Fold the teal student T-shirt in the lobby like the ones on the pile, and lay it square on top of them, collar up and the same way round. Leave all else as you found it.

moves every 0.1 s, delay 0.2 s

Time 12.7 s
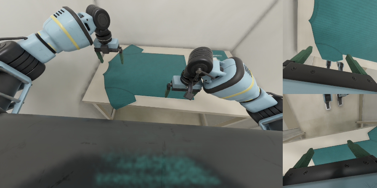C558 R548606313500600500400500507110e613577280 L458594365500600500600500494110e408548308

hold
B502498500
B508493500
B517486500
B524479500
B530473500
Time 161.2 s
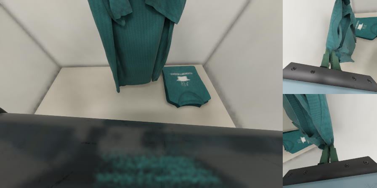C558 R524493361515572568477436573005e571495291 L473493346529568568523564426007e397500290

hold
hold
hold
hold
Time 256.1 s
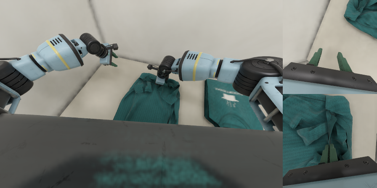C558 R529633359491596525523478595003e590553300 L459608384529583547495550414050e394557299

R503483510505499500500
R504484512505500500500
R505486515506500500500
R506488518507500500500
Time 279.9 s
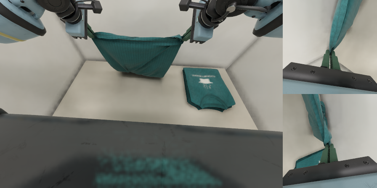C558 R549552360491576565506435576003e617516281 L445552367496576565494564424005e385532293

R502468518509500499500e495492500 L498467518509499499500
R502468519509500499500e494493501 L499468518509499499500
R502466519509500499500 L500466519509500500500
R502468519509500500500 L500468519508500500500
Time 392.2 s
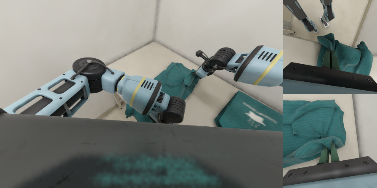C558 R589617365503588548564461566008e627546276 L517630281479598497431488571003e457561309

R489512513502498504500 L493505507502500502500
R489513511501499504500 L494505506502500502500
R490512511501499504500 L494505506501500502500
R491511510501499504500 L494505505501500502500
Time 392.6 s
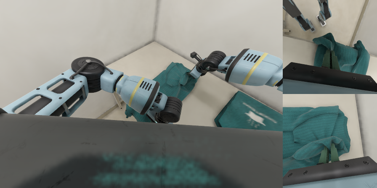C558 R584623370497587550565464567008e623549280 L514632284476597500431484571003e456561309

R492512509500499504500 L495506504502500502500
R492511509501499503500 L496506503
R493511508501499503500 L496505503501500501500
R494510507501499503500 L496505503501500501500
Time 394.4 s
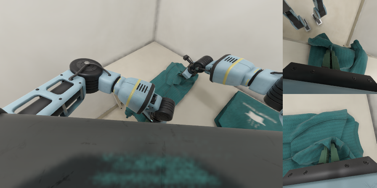C558 R576635379486587547567473569008e611558288 L509639289473596502432479570003e453563309

R498505504496501500500 L496503504
R499505502497501500500 L497502503
L498501502500500500500
R500500501
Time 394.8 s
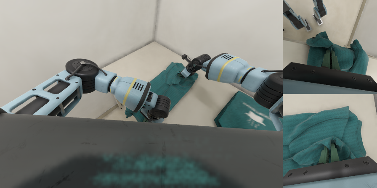C558 R576637381487590541568478570008e607560291 L507640291476597500431482571003e449564310

hold
hold
hold
hold
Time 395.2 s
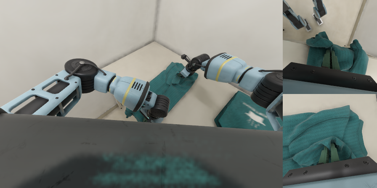C558 R576637381487590541568478570008e607560291 L507640291476597500431483571003e449564310

R500500501
L499501500
R500500501
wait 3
R500500500500500500525 L500500500499500500525
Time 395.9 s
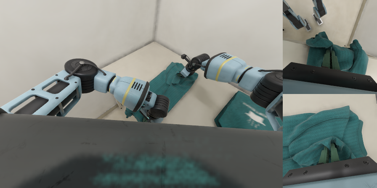C558 R575637381487590541568478570008e606560291 L507640291476597500431483571003e449564310

hold
L500500500500500500500
hold
hold
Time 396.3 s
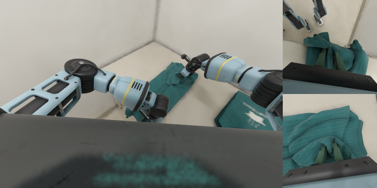C558 R576637381487590541568478570033e606560291 L506640291476597500431483571028e449564310

hold
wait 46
R501498499499500500505 L500496500500499499505
R501493498499500499500 L500489500500497498500
R501487497 L501484500500496498500e495489504
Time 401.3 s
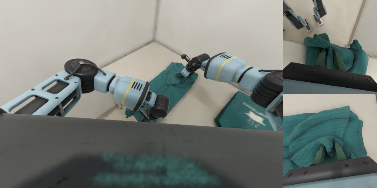C558 R576637381487591540568479570033e606560291 L507640291476597500431483571028e448563310

R502484495499500499500 L501481499500494497500
R504483493498501498500 L501480499500492497500
R503481493498501498500 L501480499501490497500
R504480492497501498500 L501480499501488497503
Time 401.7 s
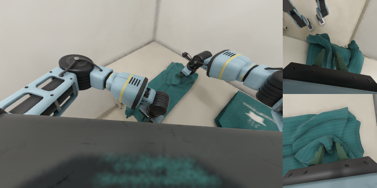C558 R576631379488591539568478570038e610555290 L507632291480598498425486565033e445559311

R505479491496502498500e506483498 L502480500501487497500
R505479490495502498500 L502482500500487497500
R506480491495502497500 L502484499500487497500
R506482491496502497500 L502487499501488498500
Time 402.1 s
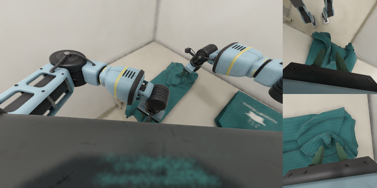C558 R578622376492593535569479570038e613548289 L507624291485599497414489550036e442556312

R506483491497502498500 L502490500501489498500
R505485492497502498500 L503492500500491498503
R505488493497501499500 L502494500500492498500
R503492495498501499500 L501496500500494499500
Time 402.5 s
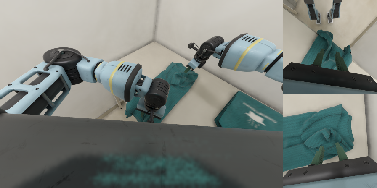C558 R581614372497595530570481569038e615544287 L508618290490599495406492533037e440555312

R502497498
R500499500499500500500
hold
hold
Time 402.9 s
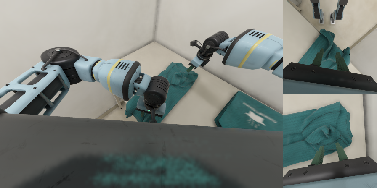C558 R582611370499596528571482568038e616543287 L509617290491599494404493527039e439554312

hold
hold
R500504502500500501505
R499509503500500502504
R498512504500500503500
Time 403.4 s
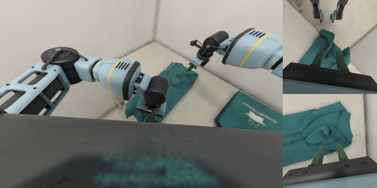C558 R582612370498596527571482569039e615543287 L509617290491599494404493527039e439554312

R498513504500499504500
R499514505499499505500
R498516505499500505505
R497518506500500505500
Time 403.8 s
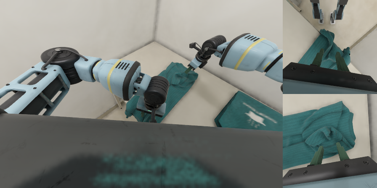C558 R581618372492596526571487569042e614547288 L509617290491599494404493527039e439554312

R497519505500500505500
R497518505500500505500
R497518505499500505500
R497518504
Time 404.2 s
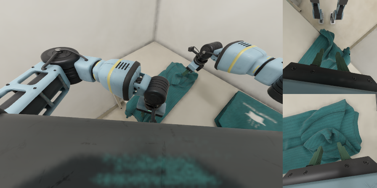C558 R580626374484595525572493569047e611553289 L509617290491599494404493527039e439554312

R497517503500500501505
R497516503
R498515503
R498512502
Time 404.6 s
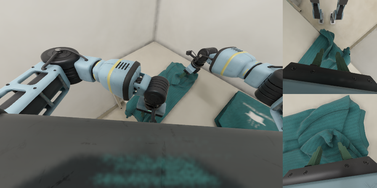C558 R579633376482595525572496569052e607558291 L509617290491599494404493527039e439554312

R498510501
hold
R500501501501500500503
R500500501501500500488
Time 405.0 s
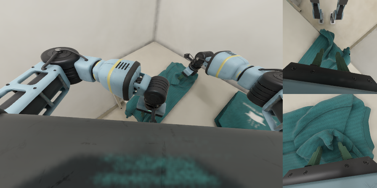C558 R578637377482595525572496569052e604561292 L509617290491599494404493527039e439554312

hold
R500500500
hold
R500500500500500500490
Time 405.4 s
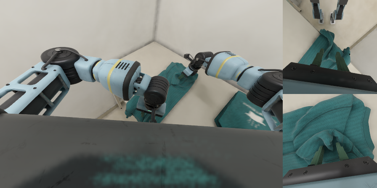C558 R578638377482595525572495569040e605561292 L509617290491599494404493527039e439554312

hold
R500500500500500500490
hold
R500500500500500500490
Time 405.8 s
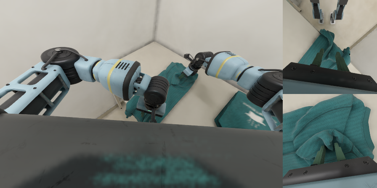C558 R578638377482595525572495569020e605561292 L509617290491599494404493527039e439554312

hold
hold
hold
R500500500500500500495
R500500500500500500495
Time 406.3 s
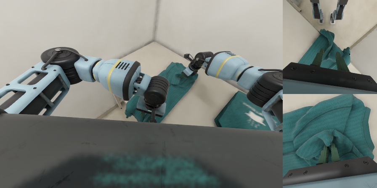C558 R578638377482595525572495569010e605561292 L509617290491599494404493527039e439554312

hold
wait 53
R499496501501499500500
R498492501503499499500
R497489503505500499500
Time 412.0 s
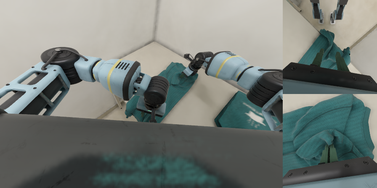C558 R578637377481595526572495570003e605560292 L509617290491599494404493527039e439554312

R497489504506500499500
R495490505507500498500
R493490506507500498500
R491490508506499499500e500492502
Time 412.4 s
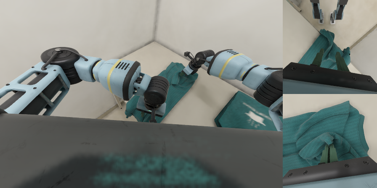C558 R576632379484593534571487569003e608557290 L509617290491599494404493527039e439554312

R490492509506499499500
R488493510506499499500
R489494509505499499500
R490496509504500499500
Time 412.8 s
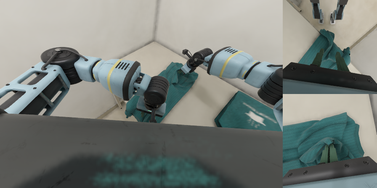C558 R572628382485589543570479568003e608555291 L509617290491599494404493527039e439554312

R491497507504500499500
R495498504
R499499502
hold
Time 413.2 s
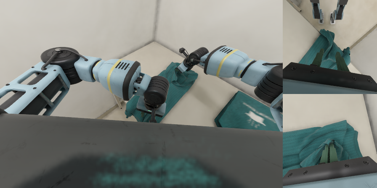C558 R568627385486587547569475568003e606555292 L509617290491599494404493527039e439554312

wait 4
R497501501
R494502502499500501500
R491503503
R490504503
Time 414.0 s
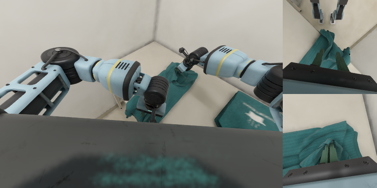C558 R567627386485587547569475568003e604555293 L509617290491599494404493527039e439554312

R490506503499500501500
R489506503
R489507503499500501500
R491508503499500501500
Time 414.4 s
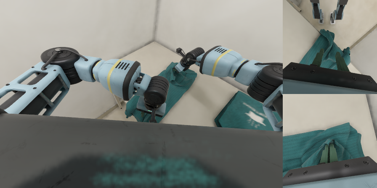C558 R563629387484588545570478568003e600557295 L509617290491599494404493527039e439554312

R491510502498500500500
R492510502498501500500
R493509501498501500500
R494509501
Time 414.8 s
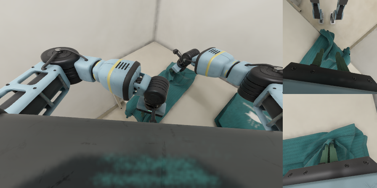C558 R559633388484589543570480569003e595560297 L509617290491599494404493527039e439554312

R495509500499500500500
R497508500499500500500
R498504500499500500500
hold
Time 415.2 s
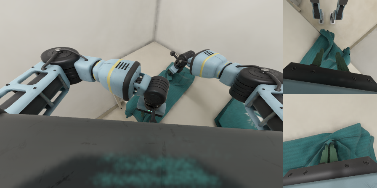C558 R556637388484590541570481568003e591562298 L509617290491599494404493527039e439554312

hold
hold
L498501499500502500500
L496502497499505499500
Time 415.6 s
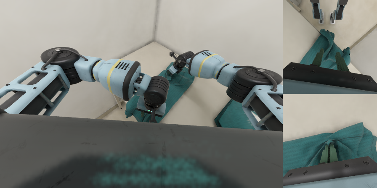C558 R556638388484590541571482568003e590562298 L509617290491599494404493527039e439554312

L494504496498507499500
L493505495498508499500
L494507495498508499500
L494509495498509499500
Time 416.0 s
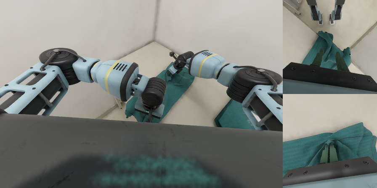C558 R556638388484590541571482568003e590562298 L506618289492599493407495536039e437555312

L494511495498510500500
L494512496497511500500
L495513496497511499500
L496514497498510499500
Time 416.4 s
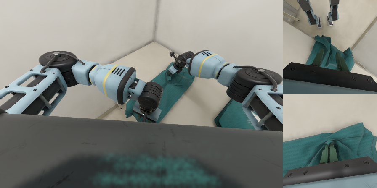C558 R556638388484590541571482568003e590562298 L504623287491599491414497550039e435558312

L496515497498510499500
L498516498498510499500
L499517499499509500500
L499517499500508500500
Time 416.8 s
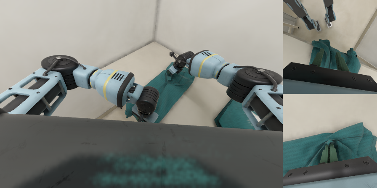C558 R556638388484590541571482568003e590562298 L502630285491599489423500563039e434562311

L499515500500507500500
L499513500500505500500e503502500
L500508500500503500500
hold
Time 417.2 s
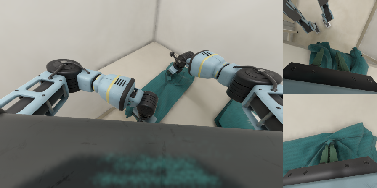C558 R556638388484590541571482568003e590562298 L502636285490599489430500571039e435564310

hold
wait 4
L500503500
L501506500
L501509499
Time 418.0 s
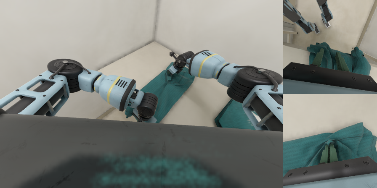C558 R556638388484590541571482568003e591562298 L502637285490599490430500572039e435564310

L501510499
L501509500
L501507500
L500504500
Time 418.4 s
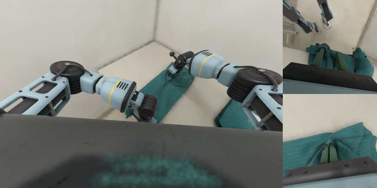C558 R556638388484590541571482568003e591562298 L502641285490599490430500572039e436567309

hold
hold
L500500500500500500489
hold
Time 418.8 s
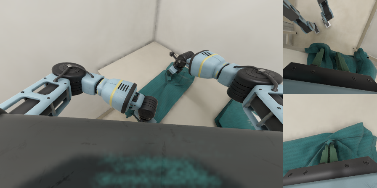C558 R556638388484590541571482568003e591562298 L502642285490599490430500572039e436567309

hold
hold
L500500500500500500490
hold
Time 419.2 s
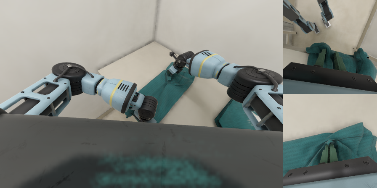C558 R556638388484590541571482568003e591562298 L502642285490599490430500572028e436567309

hold
hold
L500500500500500500491
hold
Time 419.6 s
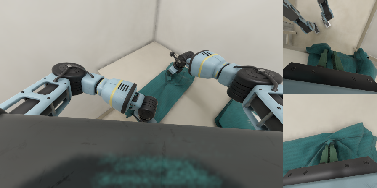C558 R556638388484590541571482568003e591562298 L502642285490599490430500572018e436567309

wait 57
L501497500
L502494499
L502492499
L502491499
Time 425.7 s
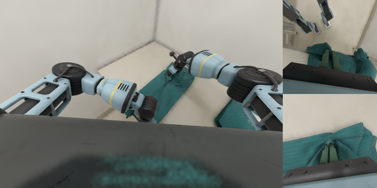C558 R556638388484590541571482568003e591562298 L503641285490599490430500572009e437566309

L503490498500500500495
L503490498
L503491499
L502493499
